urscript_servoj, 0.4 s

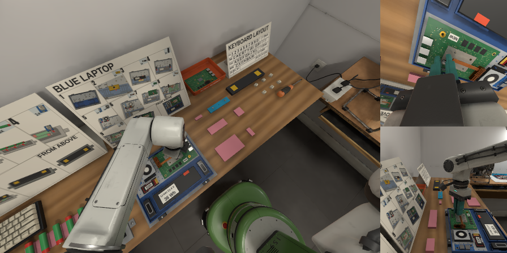R joints -86 80 119 118 -66 -70 106, 608 140 43, 0 0 -100, -57 82 -1, 13. Torso joints 493. Base. Head -35 68. Camera 489 162 569, 31 -22 -93, -57 -82 0
servoj([-1.4944, 1.3914, 2.0699, 2.0641, -1.1578, -1.2293, 1.8532])
rq_move(221)
set_torso([0.493])
set_base([0.000, 0.000, 0.0000])
set_head([-0.6103, 1.1848])

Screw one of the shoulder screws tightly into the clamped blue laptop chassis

servoj([-1.5614, 1.2586, 1.9785, 2.0655, -1.0939, -1.3829, 1.1514])
set_base([0.000, 0.000, -0.0003])
